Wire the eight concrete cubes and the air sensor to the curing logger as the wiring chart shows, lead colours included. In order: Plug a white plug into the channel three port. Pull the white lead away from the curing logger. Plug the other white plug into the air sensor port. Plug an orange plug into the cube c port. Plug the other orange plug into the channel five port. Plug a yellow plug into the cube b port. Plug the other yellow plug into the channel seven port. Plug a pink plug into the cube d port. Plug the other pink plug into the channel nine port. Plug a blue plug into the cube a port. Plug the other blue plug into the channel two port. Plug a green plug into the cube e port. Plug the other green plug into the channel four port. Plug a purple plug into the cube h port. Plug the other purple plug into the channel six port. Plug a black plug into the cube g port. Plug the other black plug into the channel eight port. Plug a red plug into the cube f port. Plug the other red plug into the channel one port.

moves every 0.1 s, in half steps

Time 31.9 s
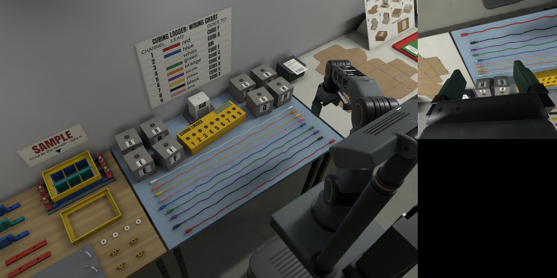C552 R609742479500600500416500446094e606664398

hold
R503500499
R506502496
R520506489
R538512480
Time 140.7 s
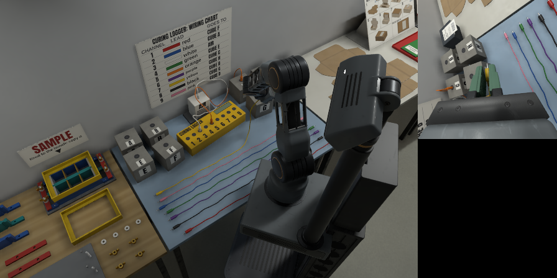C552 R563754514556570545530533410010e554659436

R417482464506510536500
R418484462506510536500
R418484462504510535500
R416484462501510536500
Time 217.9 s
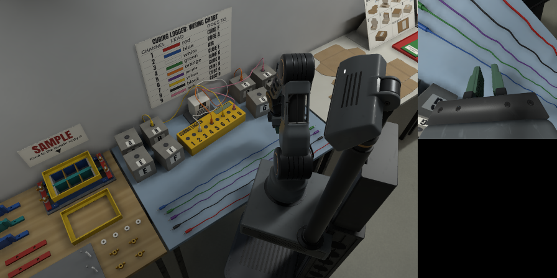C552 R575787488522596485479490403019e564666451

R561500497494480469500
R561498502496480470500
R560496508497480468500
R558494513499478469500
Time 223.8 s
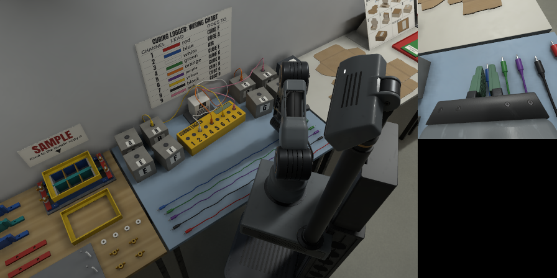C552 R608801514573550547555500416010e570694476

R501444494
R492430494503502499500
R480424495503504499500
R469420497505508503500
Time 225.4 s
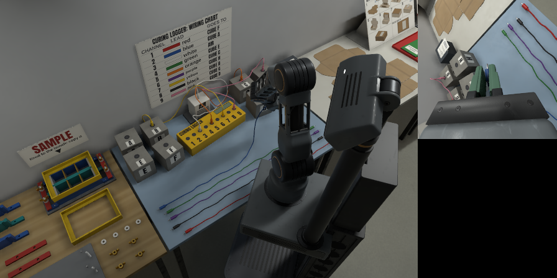C552 R572755503560571537510540409010e557657431

R446484479511516529500
R447484480510516531500
R449484481510514531500
R449482481510514531500
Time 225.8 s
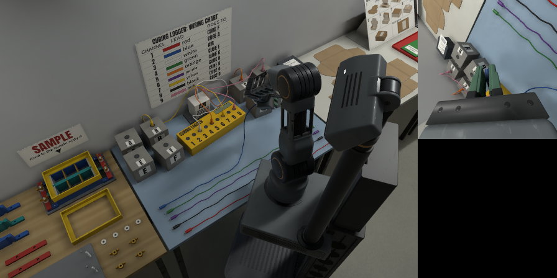C552 R561752499548579537490547412011e558655423

R447482482508514530500
R447484482507516532500
R447484482507516532500
R447482482507514532500
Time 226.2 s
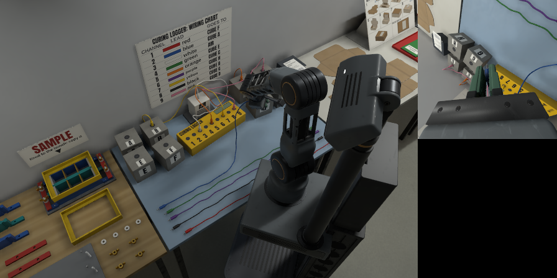C552 R550748495533586538470548418011e560653415

R447480480506514531500
R447480480506514531500
R445480481505514533500
R445480481503514532500
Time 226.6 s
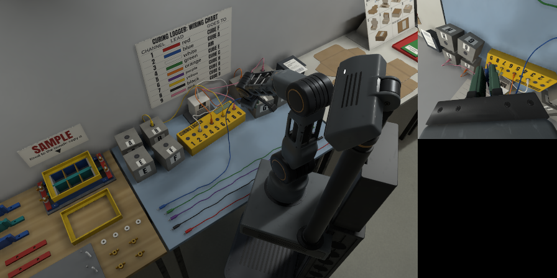C552 R538744491517590539451542424011e563653409

R447478480503514532500
R450476479503514532500
R450476479502514534500
R450474479500514533500
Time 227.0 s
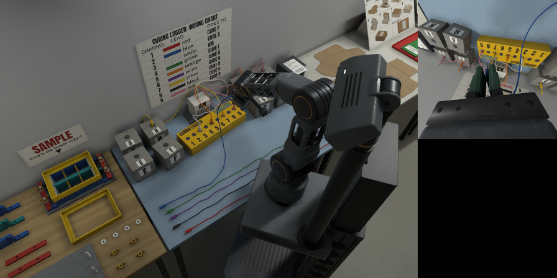C552 R527739486500592540435530430011e566653403

R453474478498514532500
R451470477498512532500
R451470477498512532500
R448472478497510530500
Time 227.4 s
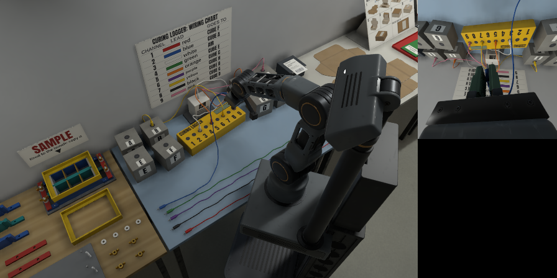C552 R517733482482590540423513437011e570653398

R445476477498508528500
R437484473499502522500
R427490471498496514500
R417498471498488510500
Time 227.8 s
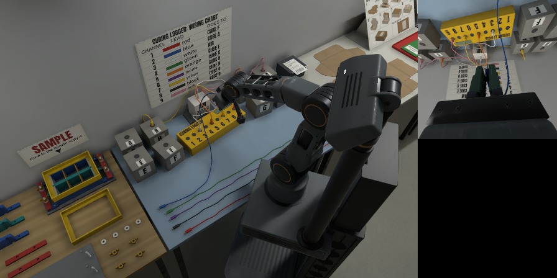C552 R503729476470587539422502437011e571654399

R410504470499484506500
R409508469499482502500
R409510469500480500500
R405512467500480500500
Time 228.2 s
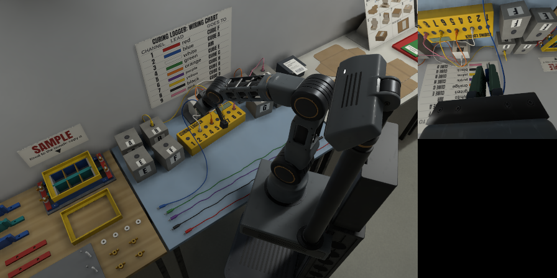C552 R484731470464587535431501428011e565653406

R405512467500480500500
R404512469500480500500
R406512475500482500500
R406516483500484500500
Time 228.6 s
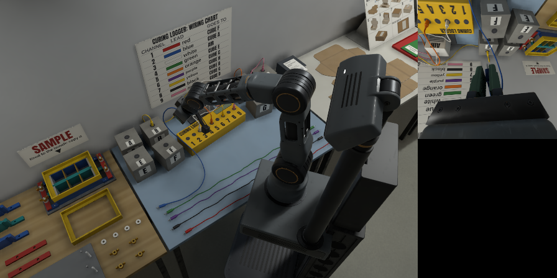C552 R464733464461587530440501420011e553654413

R406520494500486500500
R405524505500490500500
R405526511501492503500
R407528517501492503500
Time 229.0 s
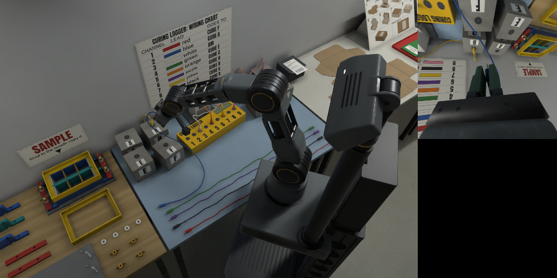C552 R444738465458587527446500416011e537658419

R408530519500492500500
R407530521500492500500
R409532522502494501500
R414536524502494501500
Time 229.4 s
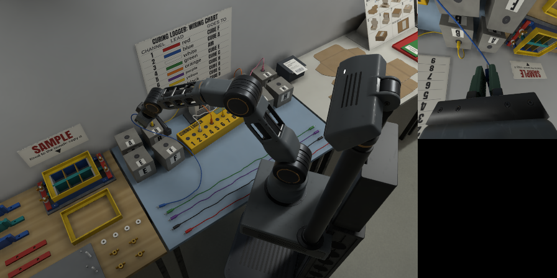C552 R425744469457587525450501413011e521668425

R421544528
R430554534
R437564537500498500500
R442568540
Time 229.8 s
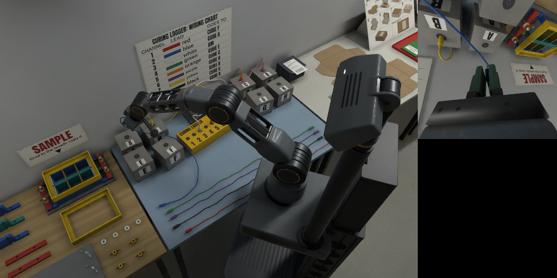C552 R410756476457587524452500412011e507683431

R448570538
R458566534
R467562529
R479552521
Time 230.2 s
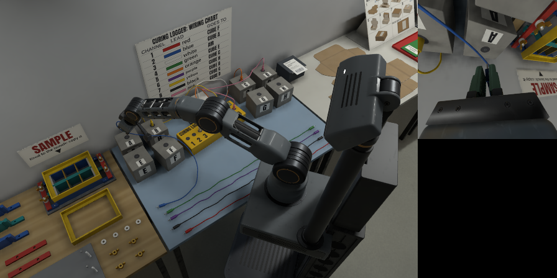C552 R402769482457587524452500412011e498700436

R488544512
R496532505
R500522500
R501514498
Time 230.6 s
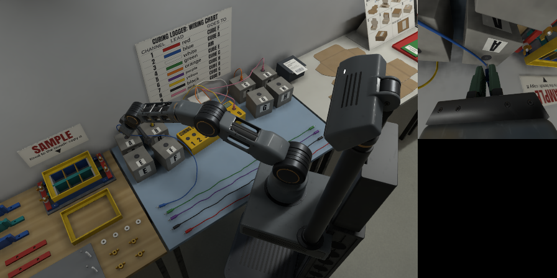C552 R401775483457587524452500412011e496706438

R500506500
hold
R501500503
hold
hold
